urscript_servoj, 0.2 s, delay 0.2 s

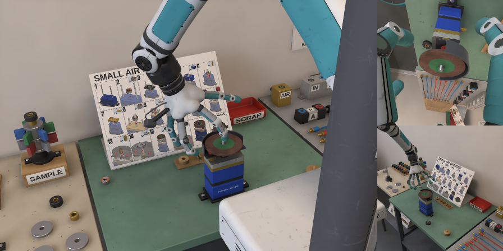R joints -21 34 105 -25 59 86, 526 81 216, -10 -43 -90, 67 -69 26, 158, tips 0 -65 144, 77 -25 148, 68 93 131, -69 95 129, -65 -21 147. Torso joints 830. Base. Camera -272 417 775, 80 -29 -53, -37 -93 -5
servoj([-0.3661, 0.5875, 1.8310, -0.4404, 1.0380, 1.5026])
rq_move(0)
set_thumb([0.000, -0.065, 0.144])
set_index([0.077, -0.025, 0.148])
set_middle([0.068, 0.093, 0.131])
set_ring([-0.069, 0.095, 0.129])
set_little([-0.065, -0.021, 0.147])
set_torso([0.830])
set_base([0.000, 0.000, 0.0000])

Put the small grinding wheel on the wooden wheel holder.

servoj([-0.1754, 0.4804, 1.8524, -0.1881, 1.0129, 0.6713])
set_index([0.068, -0.022, 0.148])
set_middle([0.069, 0.094, 0.130])
set_little([-0.065, -0.021, 0.146])
